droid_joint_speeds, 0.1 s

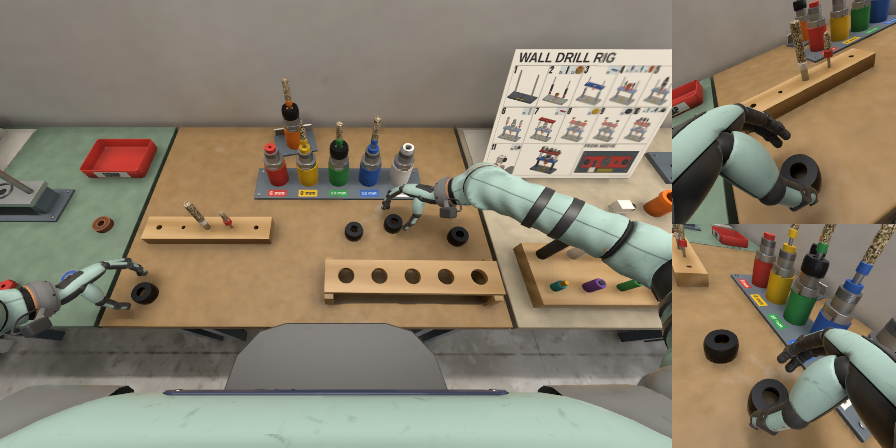R joints 37 57 -53 102 95 -44 21, 432 -143 848, -27 38 -88, 82 57 0, 56, tips 13 5 105, 20 74 105, 5 73 106. L joints -38 58 16 111 114 -50 -6, 258 419 848, -4 -47 -88, -100 9 0, 56, tips 12 -5 105, 20 -73 105, 6 -73 105. Torso joints 285. Base. Head 0 56. Camera 103 1 1396, 49 0 -87, 0 -100 0

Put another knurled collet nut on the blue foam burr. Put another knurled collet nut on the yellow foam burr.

[-0.08, -0.13, -0.03, -0.18, -0.02, 0.08, -0.20, 0.30, 0.000, 0.000, 0.000, 0.000, 0.000, 0.000, 0.000, 0.000, 0.000, 0.16, -0.12, -0.19, -0.18, -0.07, 0.02, -0.14, 0.31, 0.000, 0.000, 0.000, 0.000, 0.000, 0.000, 0.000, 0.000, 0.000, 0.000, 0.000, 0.000, 0.00, 0.00, 0.00]
